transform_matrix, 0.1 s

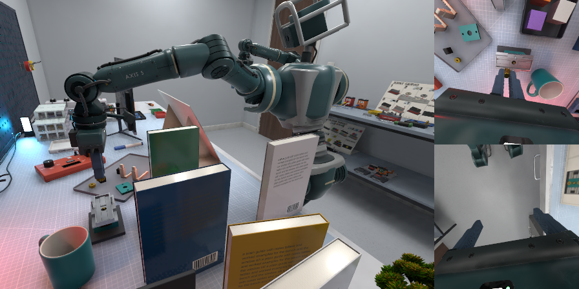R 416 15 289, 0 0 -100, 0 100 0, 110. L -35 774 151, 0 1 -100, -99 13 0, 11. Base. Camera -589 766 432, 79 -48 -38, -50 -86 5
right matrix: -1.000 0.000 0.000 0.416 0.000 1.000 0.001 0.015 0.000 0.001 -1.000 0.289; gripper: 0.110
left matrix: -0.132 -0.991 0.003 -0.035 -0.991 0.132 0.006 0.774 -0.006 -0.002 -1.000 0.151; gripper: 0.011
base: 0.000 0.000 0.000

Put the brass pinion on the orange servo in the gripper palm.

right matrix: -1.000 0.000 0.000 0.416 0.000 1.000 0.000 0.015 0.000 0.000 -1.000 0.289
left matrix: -0.036 -0.999 0.001 -0.056 -0.999 0.036 -0.003 0.780 0.003 -0.001 -1.000 0.125; gripper: 0.000
